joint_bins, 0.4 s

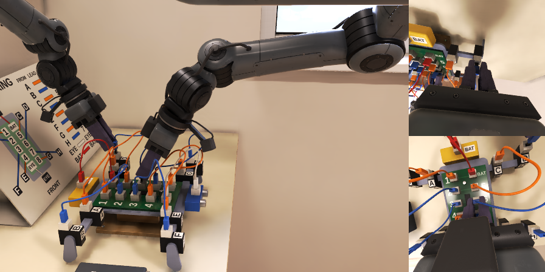R joints 44 1 -88 81 -45 -36 59, 317 209 108, 7 48 -88, 99 -13 1, 13. L joints 66 54 -103 76 -47 24 15, 453 314 114, -7 -51 -86, 99 -13 0, 13. Torso joints 610. Base. Camera -445 100 504, 92 -2 -38, -2 -100 0

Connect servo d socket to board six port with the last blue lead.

127 127 126 124 132 130 125 1 126 126 128 124 130 129 127 0 128 128 128 128
